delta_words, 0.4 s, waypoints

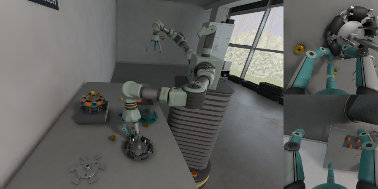R 140 147 1482, 0 100 0, -20 0 -98, 142, tips 0 -82 147, 71 41 147, -71 41 147. L -15 481 557, 10 98 -15, 47 -18 -86, 16, tips 0 32 146, 7 -4 145, -6 -4 145. Base. Camera 513, 3 41 91, 100 -7 0

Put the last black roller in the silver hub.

R right 0 tipaway 0 L down 9 tipaway 0 close 15t500487496i496508496m504509496 B500500500
